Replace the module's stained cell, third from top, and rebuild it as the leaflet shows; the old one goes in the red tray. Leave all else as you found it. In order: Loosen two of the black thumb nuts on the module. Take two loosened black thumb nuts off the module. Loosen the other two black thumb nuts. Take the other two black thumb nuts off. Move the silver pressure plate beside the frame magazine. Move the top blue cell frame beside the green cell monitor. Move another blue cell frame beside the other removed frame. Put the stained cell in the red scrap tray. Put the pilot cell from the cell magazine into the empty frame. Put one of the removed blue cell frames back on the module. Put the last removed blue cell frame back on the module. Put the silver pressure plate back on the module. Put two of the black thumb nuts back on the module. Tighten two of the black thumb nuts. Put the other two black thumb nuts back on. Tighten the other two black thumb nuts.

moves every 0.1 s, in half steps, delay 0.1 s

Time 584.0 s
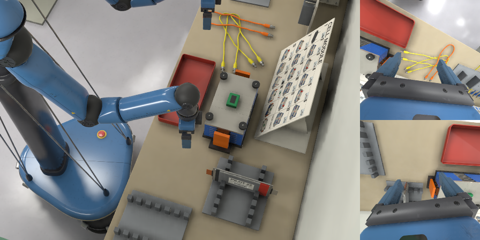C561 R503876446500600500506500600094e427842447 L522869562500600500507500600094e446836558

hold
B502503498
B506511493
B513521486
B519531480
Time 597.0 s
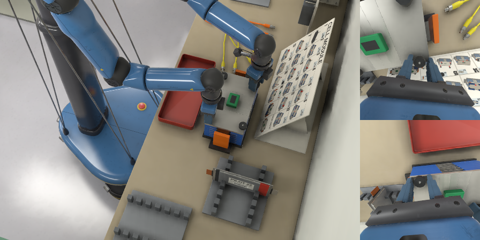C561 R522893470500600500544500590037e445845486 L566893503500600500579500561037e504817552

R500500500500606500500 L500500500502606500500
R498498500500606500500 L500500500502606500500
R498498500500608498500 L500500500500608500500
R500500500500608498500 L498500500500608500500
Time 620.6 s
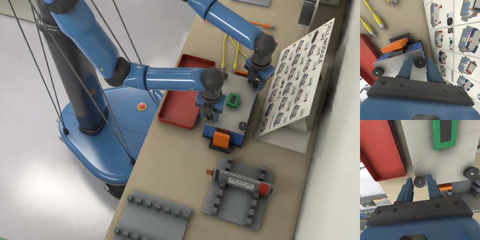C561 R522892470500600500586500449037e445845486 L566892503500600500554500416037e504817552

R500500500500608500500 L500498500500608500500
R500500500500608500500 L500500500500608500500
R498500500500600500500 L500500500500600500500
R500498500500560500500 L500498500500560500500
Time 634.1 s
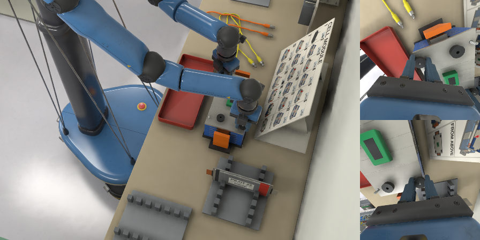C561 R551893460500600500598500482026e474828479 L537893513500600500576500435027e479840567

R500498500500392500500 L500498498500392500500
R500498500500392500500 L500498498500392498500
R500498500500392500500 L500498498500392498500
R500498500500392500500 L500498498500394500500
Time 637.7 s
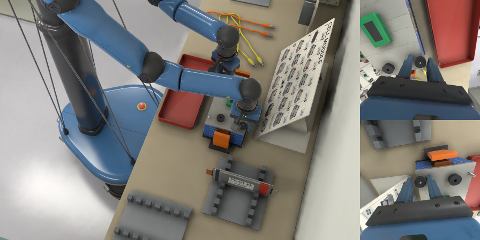C561 R551893460500600500412500548037e473829479 L537893512500600500447500585037e479840567

R500500500500608500500 L500500502500608500500
R500498500500608500500 L500498500500606500500
R500498500500606500500 L500498500500606500500
R498500500500608500500 L500500500500608500500
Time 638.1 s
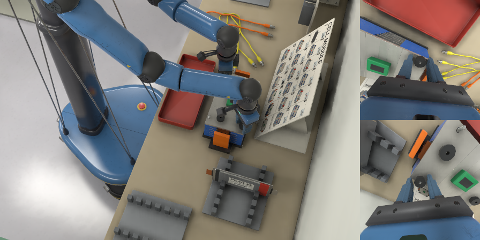C561 R551893460500600500475500597037e473829479 L537893512500600500527500596037e479840567

R500500500500608500500 L500500500500608500500
R500500500500606500500 L500500500500608500500
R500498500500608500500 L500500500500608500500
R500498500500608500500 L498500500502606500500
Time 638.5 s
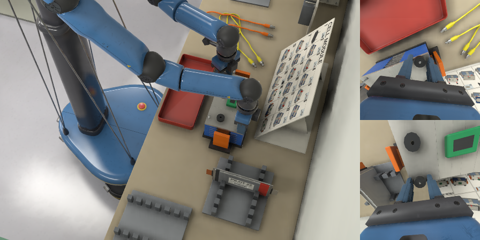C561 R551893460500600499555501584037e474828479 L537893512500600500589500545037e479840567

R500498500500608498500 L498498500502608500500
R498500500500608498500 L500498500500608500500
R498500500502606500500 L500498500500606500500
R500500500502608500500 L500500500500608500500
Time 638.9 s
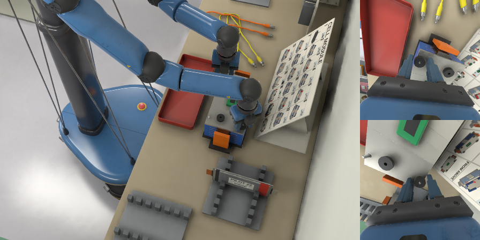C561 R551893460500600500599500516037e474829479 L537893512500600500594500465037e479840567

R500498500500608500500 L500500500500608500500
R500498500500608500500 L500500500500608500500
R500500500500608500500 L500498500500608500500
R500500500500608500500 L498498500500608500500
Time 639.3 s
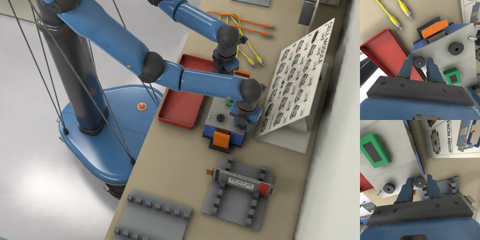C561 R551893460500600500578500438037e474828479 L537893512500600500537500407037e479840567

R500498500498608500500 L498500500500608500500
R500498500498608500500 L500500500500608500500
R498500502500600498500 L500500500500600500500
R500500502500562498500 L500500502500562500500
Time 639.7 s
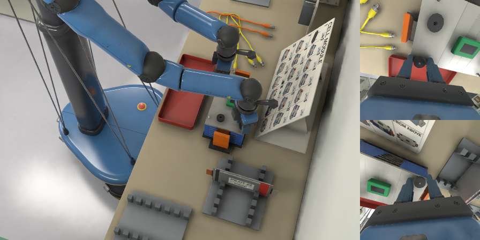C561 R551893460500600500509500400037e474829479 L537893512500600500459500409037e479840567

R500500500
L500498500
R498500500500500500463 L500498500500500500463
hold
hold
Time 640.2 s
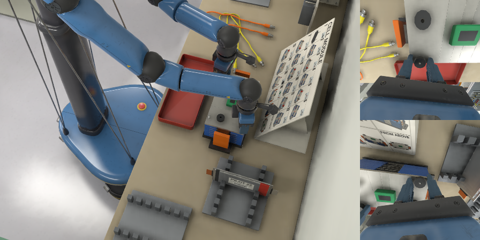C561 R551893460500600500500500400037e473829479 L537893512500600500450500413037e479840567

hold
hold
hold
R500498500500492500500 L500500500500492500500
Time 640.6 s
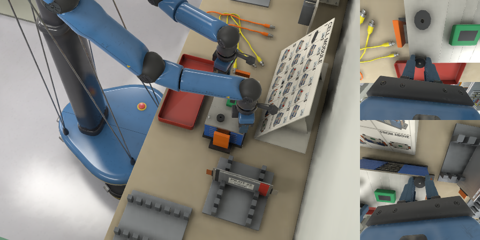C561 R551893460500600500500500400028e473829479 L537893512500600500450500413026e479840567

R500498500500454500500 L500500500500454500500
R500498500500412500500 L498500500500414500500
R500498500500396500500 L498500500500396500500
R500498500500394502500 L498500500500392500500
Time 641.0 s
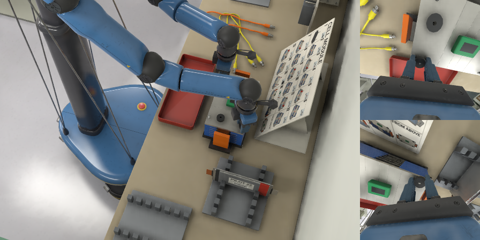C561 R551893460500600500544500410028e473829479 L537893512500600500493500400026e479840567

R500498500500392502500 L498500500500392500500
R500498500500392500500 L498500498500392500500
R500498500500392500500 L500500498500392500500
R500498500500392500500 L500500498500394500500
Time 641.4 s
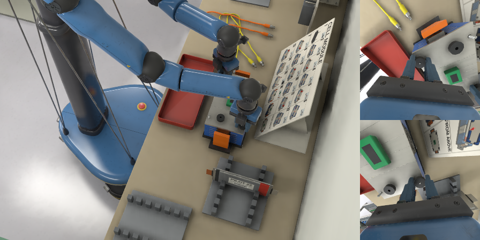C561 R551893460500600500596500471028e473829479 L537893513500600500569500428026e479840567

R500498500500392500500 L500500498500392500500
R500498500500392500500 L500500498500392500500
R500498500500392500500 L500500498500392500500
R500498500500392500500 L500500498500392500500
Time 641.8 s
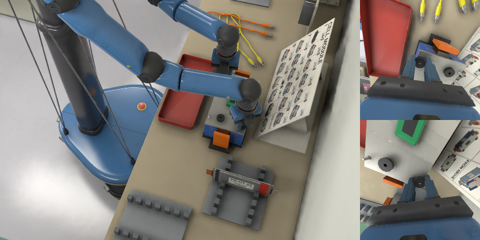C561 R551893460500600500586500552028e473829479 L537893513500600500600500502026e479840567

R500498500500392500500 L502500498500392500500
R500498500498394500500 L502500498500394500500
R500498500498394500500 L502500498500392500500
R500498500498392500500 L502498498500392498500
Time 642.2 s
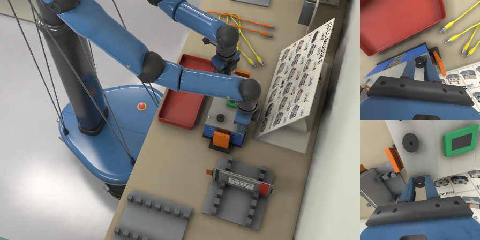C561 R551893460500600500521500598028e473829479 L536893513500600500566500575026e479840567

R500498500498392500500 L502498498500392498500
R500498500498392500500 L502498498500392498500
R500498500498392500500 L504498498500392498500
R500498500498392500500 L504498500500392498500
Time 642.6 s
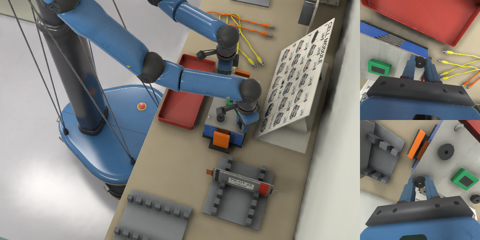C561 R551893460500600501442500581028e474829479 L536893512500600500490500599026e479840567

R500498500498392500500 L504498500500392498500
R500498500498392500500 L502498500500392498500
R500498500498392500500 L502498500500392498500
R500498500500392500500 L502498500500392498500
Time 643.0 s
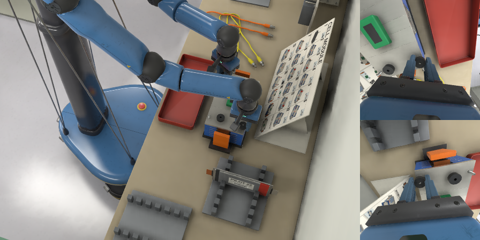C561 R551893460500600500401500512028e474828479 L536893512500600500420500559026e479840567

R500498500500392500500 L502498500500392500500
R500498500500392500500 L502498502500392500500
R500498500500392500500 L500498502500392500500
R500498500500400500515 L500498502500400500514
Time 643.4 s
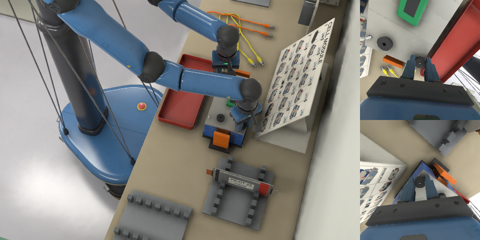C561 R551893460500600500424500435028e474828479 L537892512500600500402500481026e479840567

R500498500500438500509 L500498502500438500511
hold
hold
R498500500500500500500 L500500500500500500500
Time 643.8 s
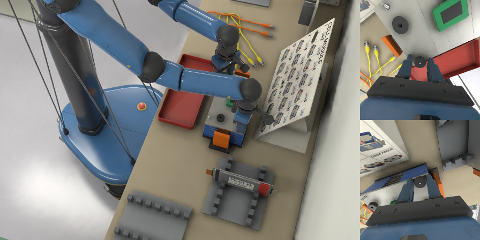C561 R551893460500600500454500411037e474828479 L537892512500600500416500446037e479840567

hold
hold
hold
hold
R500500500500546500500 L498500500502546500500
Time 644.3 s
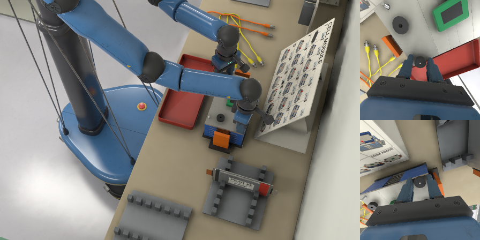C561 R551893460500600500454500411037e474829479 L537892512500600500416500446037e479840567

R500500500500592500500 L498500500502592500500
R500498500500606500500 L500498500500606500500
R500498500500606500500 L500498500500608500500
R500498500500608500500 L500500500500608500500
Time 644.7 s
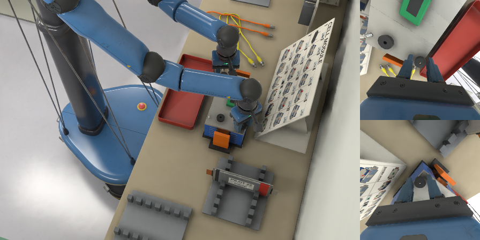C561 R551893460500600500406500467037e474828479 L537892512500600500402500519037e479840567

R500500502500608500500 L500500500500608502500
R500500502500608500500 L500500500500608502500
R500500500500608500500 L500500500500608500500
R498498500500606500500 L498500500500606500500
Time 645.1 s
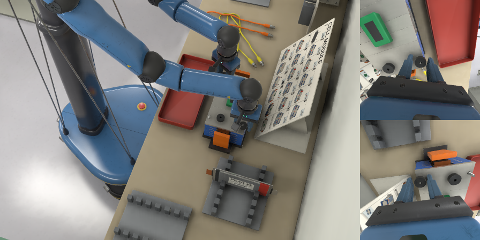C561 R551893460500600500412500548037e474828479 L537893512500600500448500585037e479840567

R498498500500608500500 L498498500500606500500
R500500500500608500500 L500498500500608500500
R500500500500606500500 L500500500500608500500
R500498500500608500500 L500500500500608500500
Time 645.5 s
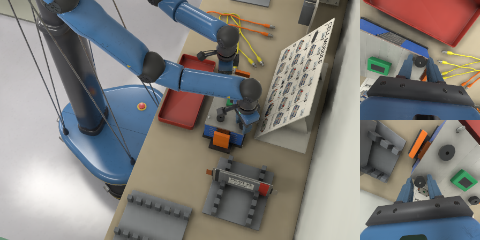C561 R551893460500600500475500597037e474828479 L537892512500600500527500596037e479840567

R498500500500608500500 L500500500500608500500
R498500500500608500500 L500498500500608500500
R500500500500608500500 L500498502500606500500
R500498500500606500500 L500500500500606500500
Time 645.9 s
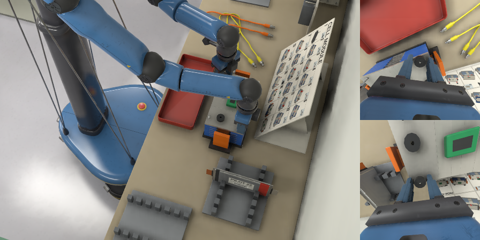C561 R551893460500600500555500584037e474829479 L537892512500600500589500545037e479840567

R500498500500608500500 L498500500502608500500
R500500500500608500500 L498498500502608500500
R500500500500606500500 L500498500500608500500
R500498500500606498500 L500500500500608500500
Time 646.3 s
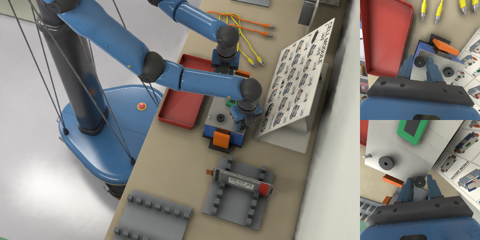C561 R551893460500600500599500516037e474828479 L537892512500600500593500464037e479840567

R500498500500608498500 L500500500500608500500
R498500500500608500500 L500500500500608500500
R498500500500608500500 L500500500500606500500
R500500500500608500500 L500500500500606500500
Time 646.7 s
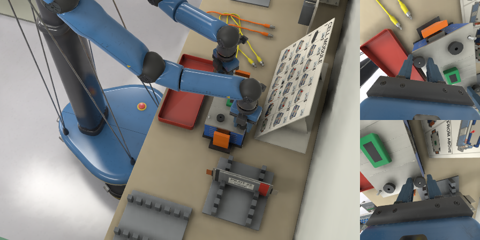C561 R551893460500600500579500438037e473829479 L537892512500600500537500407037e479840567

R500500500500608500500 L500498500500608500500
R500498500500608500500 L498498500500608500500
R500498502500600500500 L498500500500600500500
R500500502500560500500 L500500502500562500500
